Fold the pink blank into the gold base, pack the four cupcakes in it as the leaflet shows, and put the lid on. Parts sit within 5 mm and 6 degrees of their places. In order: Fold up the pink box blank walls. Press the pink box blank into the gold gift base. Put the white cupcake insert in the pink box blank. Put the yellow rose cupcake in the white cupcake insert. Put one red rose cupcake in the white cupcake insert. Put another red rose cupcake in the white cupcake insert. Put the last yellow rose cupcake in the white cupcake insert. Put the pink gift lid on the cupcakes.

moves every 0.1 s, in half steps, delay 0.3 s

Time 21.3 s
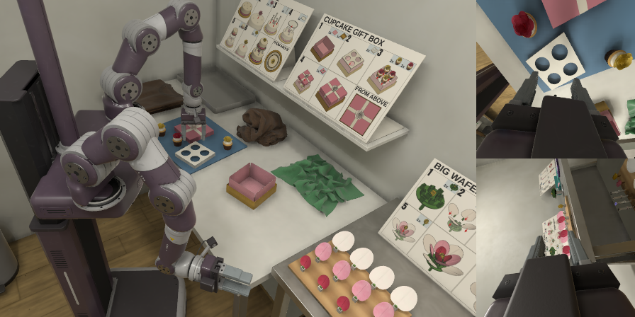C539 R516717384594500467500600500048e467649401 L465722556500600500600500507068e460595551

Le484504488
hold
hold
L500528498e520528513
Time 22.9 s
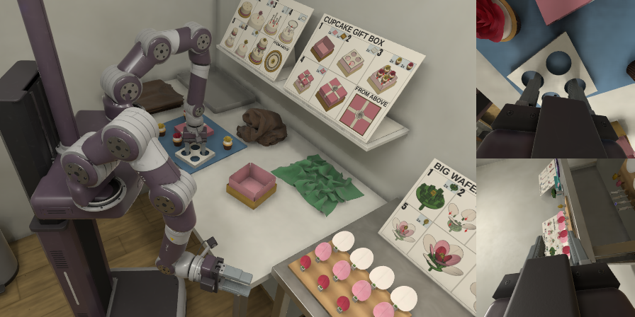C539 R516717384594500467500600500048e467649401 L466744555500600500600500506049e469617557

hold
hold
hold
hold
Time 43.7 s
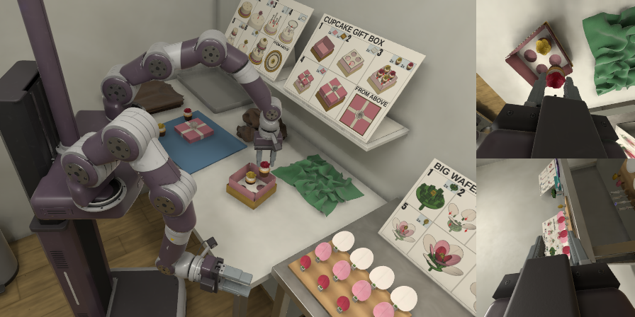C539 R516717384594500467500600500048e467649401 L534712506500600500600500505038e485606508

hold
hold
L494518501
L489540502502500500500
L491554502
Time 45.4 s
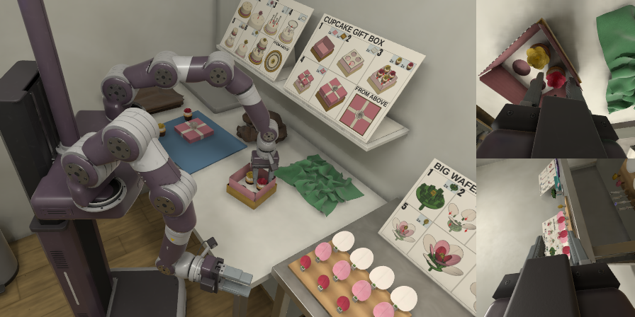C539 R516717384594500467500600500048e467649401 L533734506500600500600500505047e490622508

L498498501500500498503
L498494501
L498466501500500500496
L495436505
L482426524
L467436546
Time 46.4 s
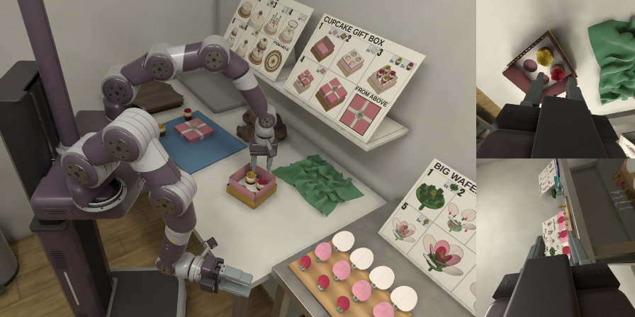C539 R516717384594500467500600500048e467649401 L529719512501600500600499505046e484606514

L433498591500500500500
L433498591
L435500594
L437500594
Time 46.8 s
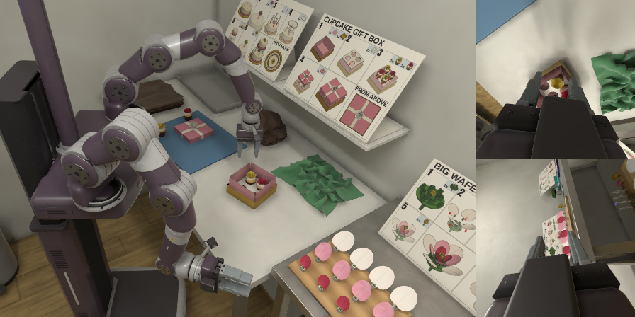C539 R517717384594500467500600500048e467649401 L516719531500600500600500505054e479601526

L437500594
L439498592
L438500590
L435502592
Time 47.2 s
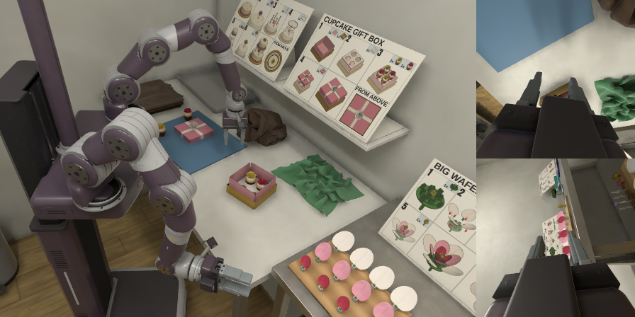C539 R516717384594500467500600500048e467649401 L503719551501600500600499505054e473599540

L431502591
L431502591
L433502591
L435504592
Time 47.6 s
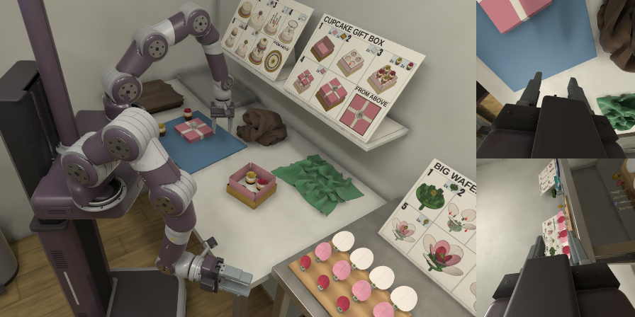C539 R516717384594500467500600500048e467649401 L490719570501600500600499505054e464599554

L437502592
L435500594
L435502594
L435502594
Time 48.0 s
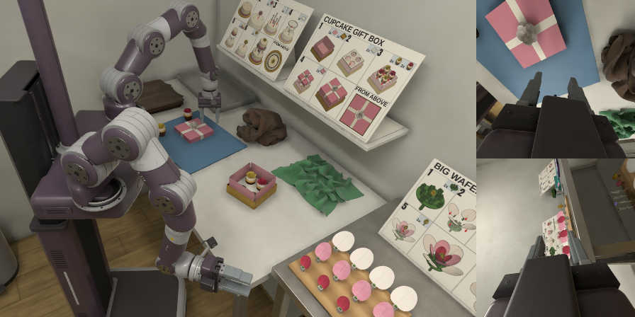C539 R516717384594500467500600500048e467649401 L476720589501600499600499505054e454601566

L435502592
L436500590
L439500586
L445500577
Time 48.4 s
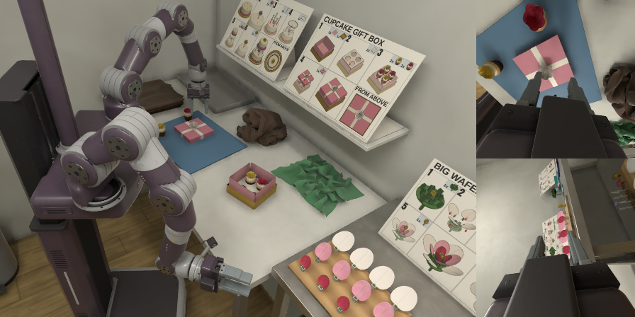C539 R516717384594500467500600500048e467649401 L463721609501600499600499505054e444606576

L464500547
hold
hold
hold
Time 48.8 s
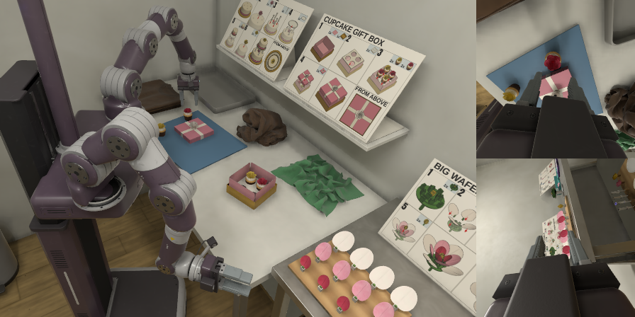C539 R516717384594500467500600500048e467649401 L453721625501600499600499505054e437611582

hold
hold
L497498497
hold
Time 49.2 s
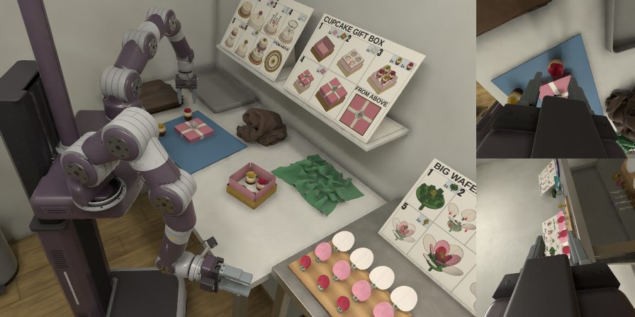C539 R516717384594500467500600500048e467649401 L451721627500600500600500505054e436612582

hold
hold
L500526498
L500552498
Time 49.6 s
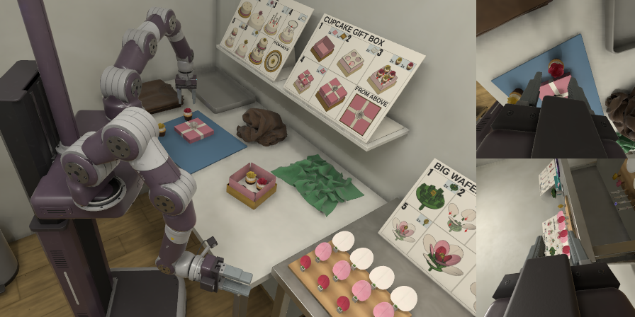C539 R516717384594500467500600500048e467649401 L451721627500600500600500505054e436612582

L500554500
L498540500502500500496
L498522500
L499506498502500500496
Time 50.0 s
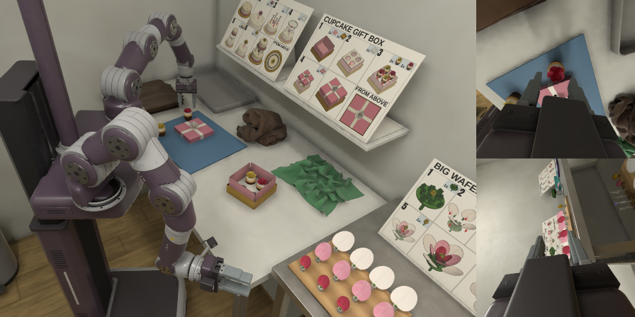C539 R516717384594500467500600500048e467649401 L451730627500600500600500505054e437619584

L499498498
L499498498500500500496
L498498500
L498498500500500500496
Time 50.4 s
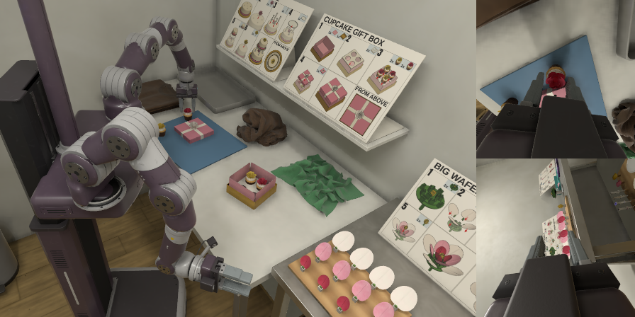C539 R516717384594500467500600500048e467649401 L451733627500600501600500505046e437622585

hold
L499498498500500498496
hold
hold
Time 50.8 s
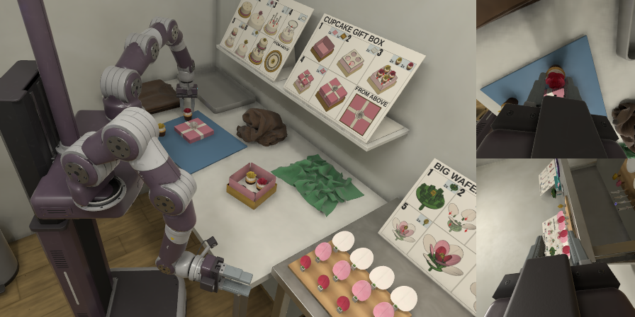C539 R516717384594500467500600500048e467649401 L451733627500600500600500505039e437622585

hold
hold
L499462496
L499426496
L499400494
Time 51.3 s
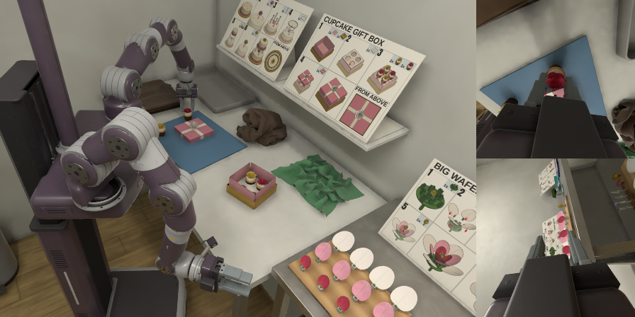C539 R516717384594500467500600500048e467649401 L451733627500600501600500505038e437622585

L504400484
L520424458
L538454427
L548480409
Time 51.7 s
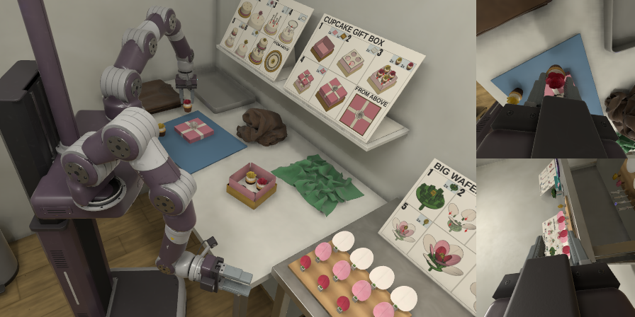C539 R516717384594500467500600500048e467649401 L451718626501600501600499505038e436611582

L550494401
L551498399
L551498397
L549500398498500500500
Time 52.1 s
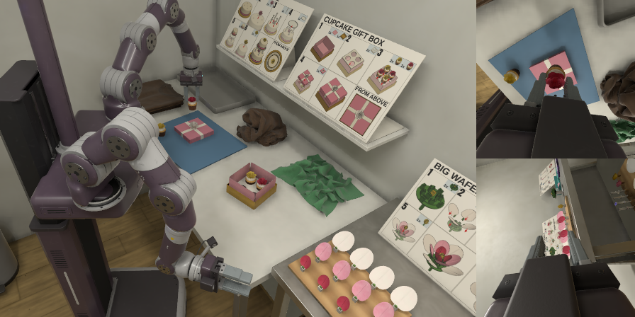C539 R516717384594500467500600500048e467649401 L460710611500600501600500505038e440598573

L546502400
L548502400
L548500400
L547498398
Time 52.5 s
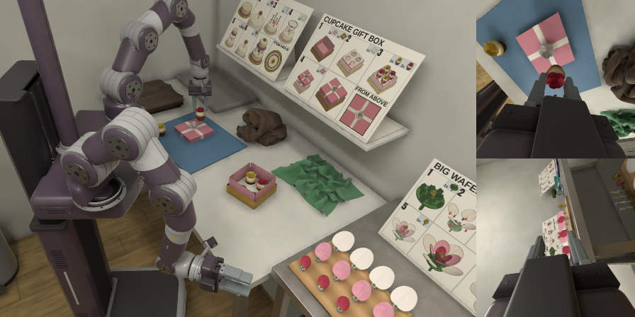C539 R516717384594500467500600500048e467649401 L472710588500600501600500506038e451592560

L545498398
L544500399
L545502404498500500500
L549502407
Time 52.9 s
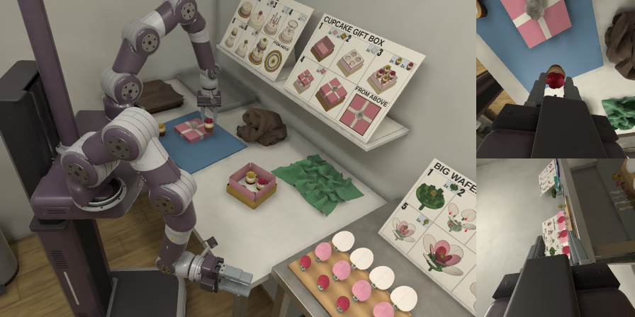C539 R516717384594500467500600500048e467649401 L482711567500600501600500506038e459590548

L551502405
L552502403
L552502401
L550500401
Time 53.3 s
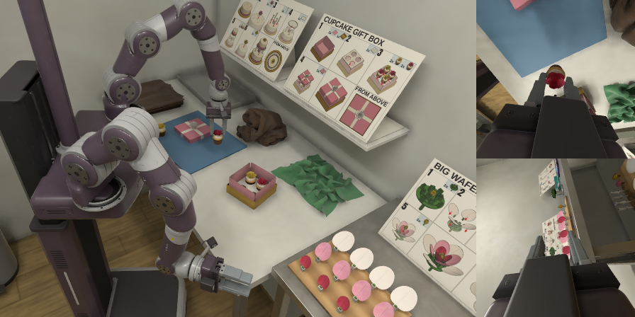C539 R516717384594500467500600500048e467649401 L492712547499600501600501506038e467590535

L550500403
L549502405
L549502405
L546500408
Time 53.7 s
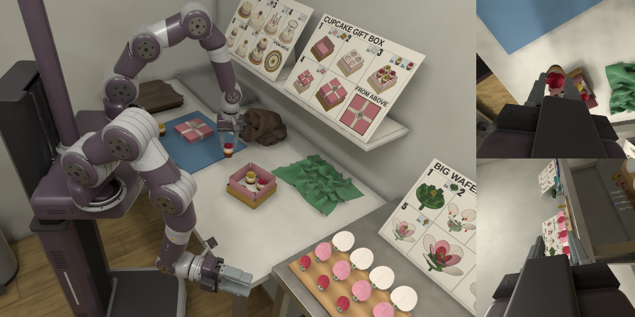C539 R516717384594500467500600500048e467649401 L502712529499600501600501506038e471592524

L540500419
L524500450
L508498481
hold
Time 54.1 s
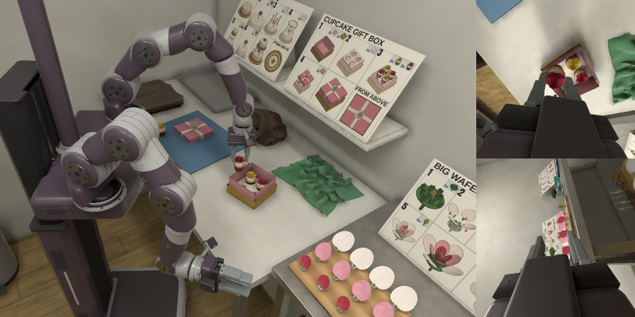C539 R516717384594500467500600500048e467649401 L513713507499600501600501506038e476596509

hold
hold
hold
hold
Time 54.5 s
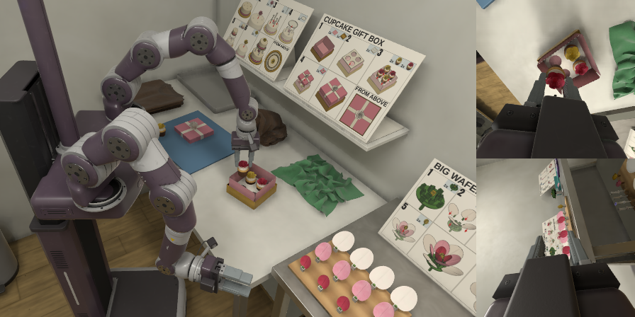C539 R516717384594500467500600500048e467649401 L514713505500600500600500506038e477596507

hold
L497498503
hold
hold
hold
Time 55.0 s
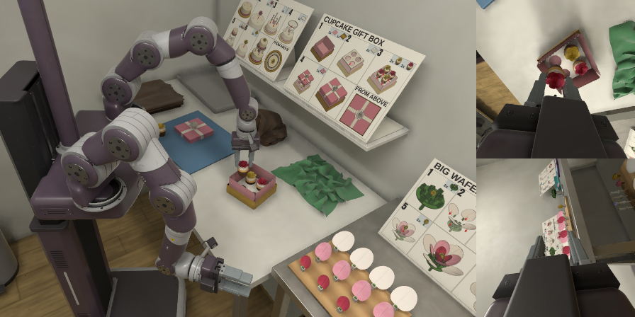C539 R516717384594500467500600500048e467649401 L514713505500600500600500506038e477596508

L499520498
L497540495
L497554495
L499560496
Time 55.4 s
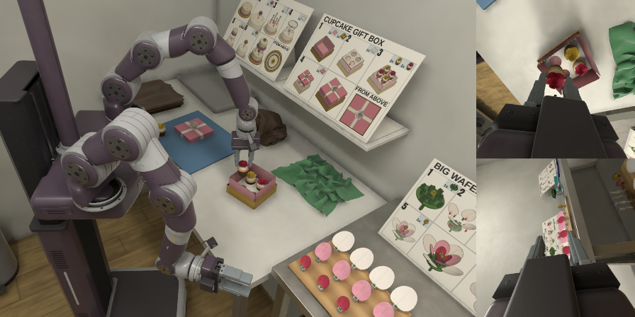C539 R516717384594500467500600500048e467649401 L514713505500600500600500506038e477598507

L499560498
L500554500
L498544501
L496532501499500498514
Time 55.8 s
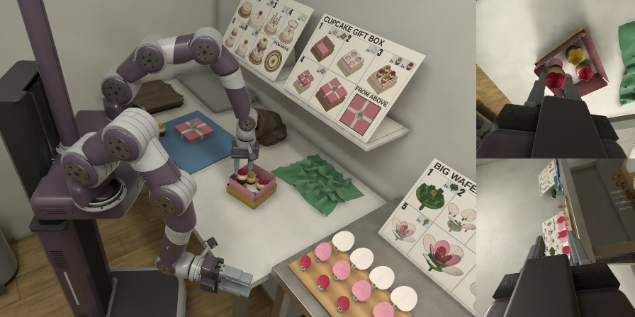C539 R516717384594500467500600500048e467649401 L514724504499600501600501506038e481605507

L498516501499500498507
L498504501500500500496
L498500500
hold
